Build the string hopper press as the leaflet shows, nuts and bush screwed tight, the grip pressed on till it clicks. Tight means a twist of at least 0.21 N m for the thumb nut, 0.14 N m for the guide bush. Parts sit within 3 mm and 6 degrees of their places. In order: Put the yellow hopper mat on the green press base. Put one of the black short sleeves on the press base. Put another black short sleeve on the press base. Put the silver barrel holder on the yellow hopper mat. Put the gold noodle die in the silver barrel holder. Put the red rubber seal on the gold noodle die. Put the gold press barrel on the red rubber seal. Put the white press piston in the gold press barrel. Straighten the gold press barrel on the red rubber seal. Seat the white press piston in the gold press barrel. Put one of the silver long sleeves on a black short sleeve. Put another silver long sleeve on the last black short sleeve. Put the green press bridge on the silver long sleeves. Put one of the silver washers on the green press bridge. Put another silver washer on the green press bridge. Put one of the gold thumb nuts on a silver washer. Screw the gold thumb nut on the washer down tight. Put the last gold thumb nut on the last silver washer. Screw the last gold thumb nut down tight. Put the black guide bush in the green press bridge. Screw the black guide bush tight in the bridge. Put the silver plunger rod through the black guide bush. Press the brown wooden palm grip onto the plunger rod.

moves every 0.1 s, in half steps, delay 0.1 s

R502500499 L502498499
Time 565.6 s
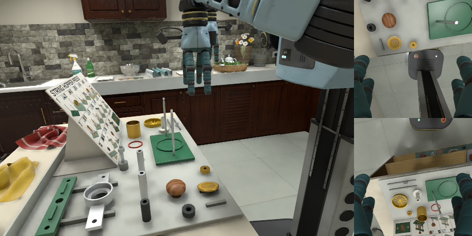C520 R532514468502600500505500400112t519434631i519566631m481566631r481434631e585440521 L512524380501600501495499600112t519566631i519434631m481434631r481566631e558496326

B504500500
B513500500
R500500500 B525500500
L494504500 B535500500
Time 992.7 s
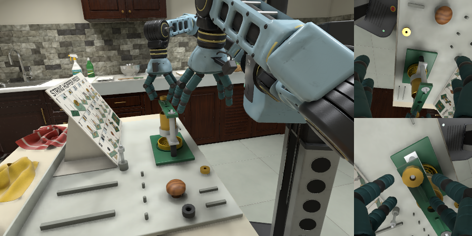C520 R485543435501600502598500482049t518468631i519533631m481532631r481468631e529481498 L517533373489597523407498463112t518566631i519434631m481433631r481566631e552519303

R518500503500400500500
R516500506500400500500
R517500508500400500500
R515498510498398501500
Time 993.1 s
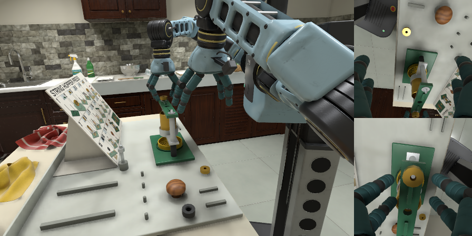C520 R489543435499600502588500547049t518468631i519533631m481532631r481468631e528485501 L517533373489597523407498463112t518566631i519434631m481433631r481566631e552519303

R516498512498398499500
R515498515498398499500e497516519
R513500515500400500500
R509500518500400500500
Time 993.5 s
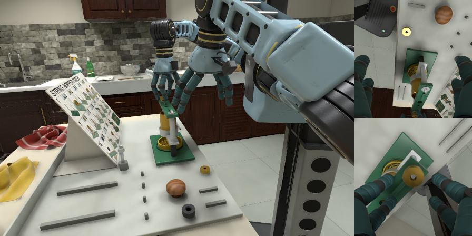C520 R491543437499600500553500585049t518468631i519533631m481532631r481468631e527488504 L517533373489597523407498463112t518566631i519434631m481433631r481566631e552519303

R507498519500400500500
R505498519500398500500
R503500518498398501500
R499500517498398501500
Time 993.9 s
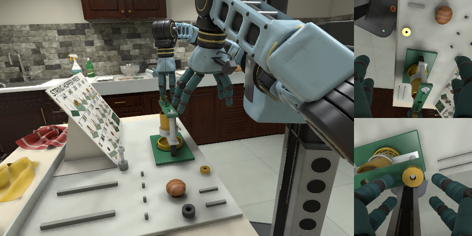C520 R492543441498600500489500599049t518468631i519533631m481532631r481468631e526492508 L517533373489597523407498463112t518566631i519434631m481433631r481566631e552519303

R496500516498400501500
R494500516500400500500e496516507
R494500514500400500500
R492500515500398500500
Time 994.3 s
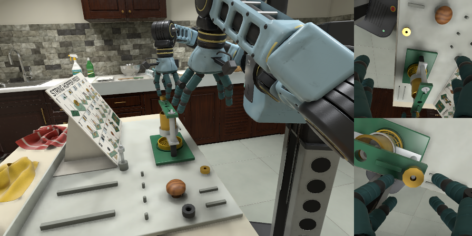C520 R490543443499600498441501581049t518468631i519533631m481532631r481468631e526495510 L517533373489597523407498463112t518566631i519434631m481433631r481566631e552519303

R491498513500398500500
R488500510498398501500
R488498508498398501500
R487498506498398501500
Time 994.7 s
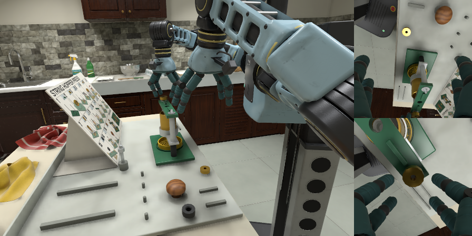C520 R488543445501600498406501533049t518468631i519533631m481532631r481468631e525498511 L517533373489597523407498463112t518566631i519434631m481433631r481566631e552519303

R487500504500400500500e493510491
R487502499500400500500
R487504497500404500500
R488504495498412501500
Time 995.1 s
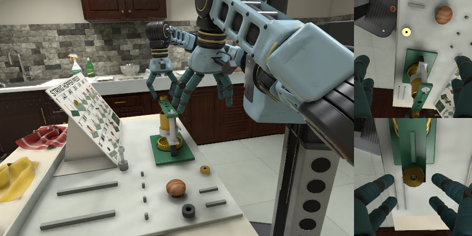C520 R484543445502600498405502468049t518468631i519533631m481532631r481468631e523501509 L517533373489597523407498463112t518566631i519434631m481433631r481566631e552519303

R493506496498430501500
R495506497500448500500
R498504499501466502500
hold
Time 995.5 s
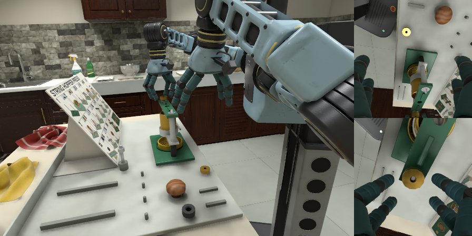C520 R483544444503600498421501439049t518468631i519533631m481532631r481468631e522502508 L517533373489597523407498463112t518566631i519434631m481433631r481566631e552519303

hold
R502498501500498500500
hold
hold
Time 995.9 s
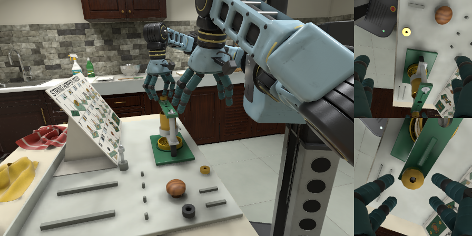C520 R482545444503600499424501435049t518468631i519533631m481532631r481468631e522503508 L517533373489597523407498463112t518566631i519434631m481433631r481566631e552519303

Rt500505500i500495500m500495500r500505500
hold
R505500503i500495500r500505500
Ri500498500m500499500r500501500
Rt500504500i500493499m500494499r500507499
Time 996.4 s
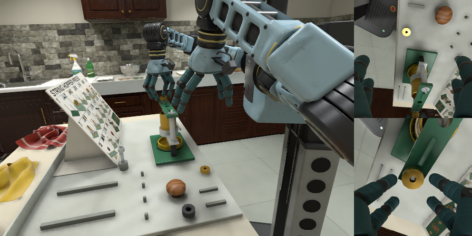C520 R483545444503600499424501435040t518472631i519528631m481528631r481472631e522503508 L517533373489597523407498463112t518566631i519434631m481433631r481566631e552519303

Rt500503500i500497500m500498500r500502500
Rt500505499i500492498m500492498r500509498
Rt501500500i500500501m500500501r500499500
Rt500504501i500496501m500497501r500504501
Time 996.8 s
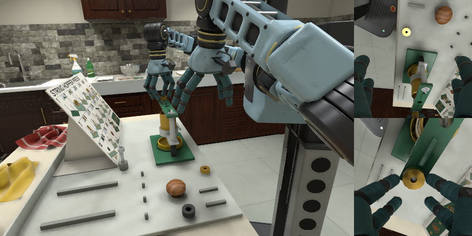C520 R483545444503600499424501435032t518476631i519524630m481524630r481476631e522503508 L517533373489597523407498463112t518566631i519434631m481433631r481566631e552519303

Rt500503501i500502501m500497501r500503501
Rt500504500
Rt500505500m500495500r500505500
Rt500505500m500495500r500505500
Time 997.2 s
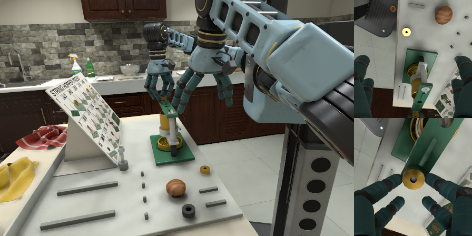C520 R483545444503600499424501435028t518479631i519524631m481520631r481480631e522503508 L517533373489597523407498463112t518566631i519434631m481433631r481566631e552519303

Rt500499500m500495500r500505500
Rt500499500m500495500r500505500
R500500500m500495500r500505500
Rm500495500r500505500
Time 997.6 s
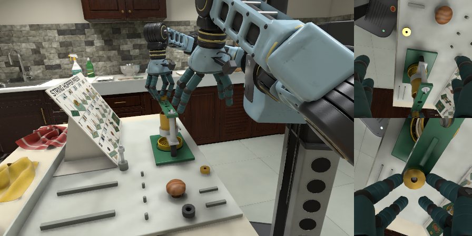C520 R483545444503600499424501435029t518480631i519525631m481514631r481486631e522503508 L517533373489597523407498463112t518566631i519434631m481433631r481566631e552519303

Rm500495500r500505500
Rm500495500r500505500
Rm500495500r500505500
Rm500495500r500505500
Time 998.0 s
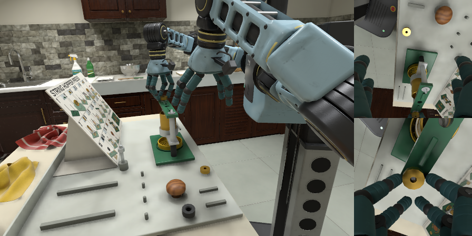C520 R483545444503600499424501435029t518479632i519525631m481509631r481491631e522503508 L517533373489597523407498463112t518566631i519434631m481433631r481566631e552519303

Rt500505499i500494499m500496498r500505498
R505498503500514500500t500511496i500485495m500488493r500513493
R507498504500530500500t500516494i500478492m500481489r500520488
R508498506500542500500r500518489
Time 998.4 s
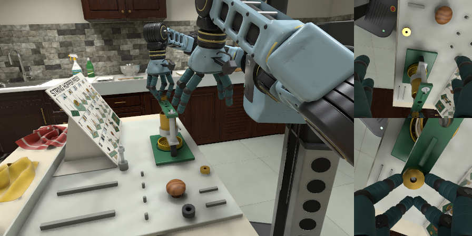C520 R483545444503600499422501438024t518481631i519521631m481506630r481495631e522503508 L517533373489597523407498463112t518566631i519434631m481433631r481566631e552519303

R508498506500548500500t500509497i500488496m500489494r500511494
R508498506500548500500t500506498i500492498m500492496r500507496
R508498506500550500500
R510498506500550500500r500508496
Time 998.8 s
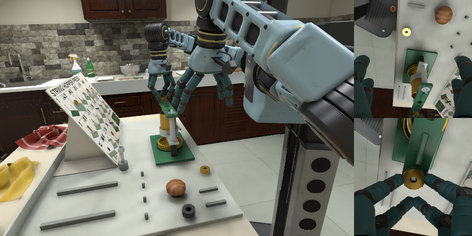C520 R484545445503600498409502458024t518481631i519521630m481506630r481495630e523502509 L517533373489597523407498463112t518566631i519434631m481433631r481566631e552519303

R509498504500550500500t500507498i500490497m500491496r500509495
R509498504500550500500t500509497i500488496m500489495r500512494e505486505
R509498504500550500500t500511496i500486495m500487493r500514493
R509498504500550500500t500512496i500484494m500485492r500516492
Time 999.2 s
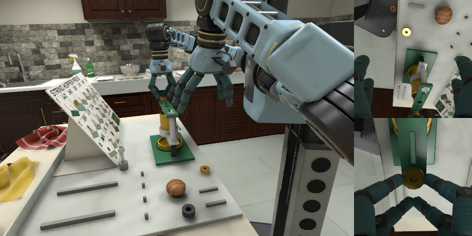C520 R486545445502600498401502490024t518481631i519521630m481506630r481495630e524500511 L517533373489597523407498463112t518566631i519434631m481433631r481566631e552519303

R509498502500550500500t500514495i500482493m500483490r500518490
R509498502500548500500t500515494i500479492m500481489r500520488
R511498501500548500500i500480492
R510498499500550500500
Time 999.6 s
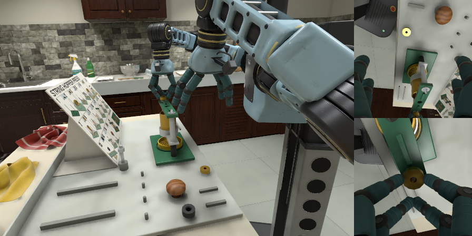C520 R487545445501600498401502515023t518481631i519520630m481506630r481495630e524499511 L517533373489597523407498463112t518566631i519434631m481433631r481566631e552519303

R510498499500550500500r500519489
R508498500500550500500
R508498500501550502500t500511496i500485495m500486493r500514492
R508498498501550502500t500508498i500489497m500490495r500511495
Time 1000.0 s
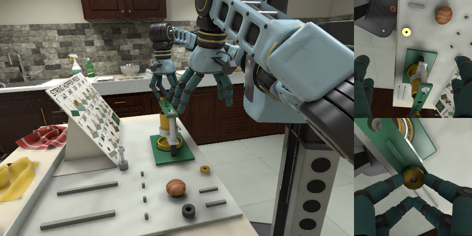C520 R489545445501600498410502543023t518482630i519520630m481506630r481495630e524498511 L517533373489597523407498463112t518566631i519434631m481433631r481566631e552519303

R508498498500550500500t500510497i500487496m500487494r500513493
R508498498500548500500t500512496i500484495m500485492r500515492
R508498498500548500500t501514495i500482493m500483491r500518490
R507498496500550500500t501516494i500480492m500481489r500520489e505486495
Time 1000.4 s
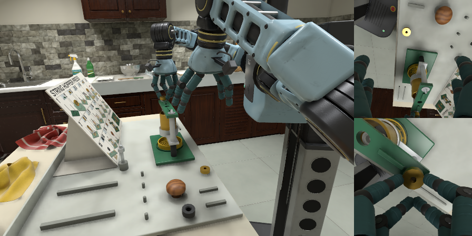C520 R490545444500600498426501567023t518481631i519520630m481506630r481495630e525497511 L517533373489597523407498463112t518566631i519434631m481433631r481566631e552519303

R507496496500550500500
R507496496500550500500t500515494r500519489
R507496496500550500500
R505496495500550500500
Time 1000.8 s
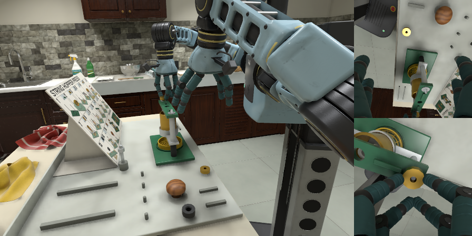C520 R491545443500600499448501585023t519481631i519520630m481506630r481495630e525495510 L517533373489597523407498463112t518566631i519434631m481433631r481566631e552519303

R503496495501548502500
R501500504500488500500
hold
hold
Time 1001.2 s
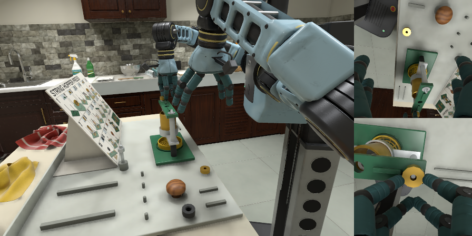C520 R492545442500600499467501594022t517482630i519520630m481506630r481495630e526494509 L517533373489597523407498463112t518566631i519434631m481433631r481566631e552519303

hold
R501498502
Rt500513495i499481492m500482490r500518489
Rt500506498i500491497m500491496r500509496
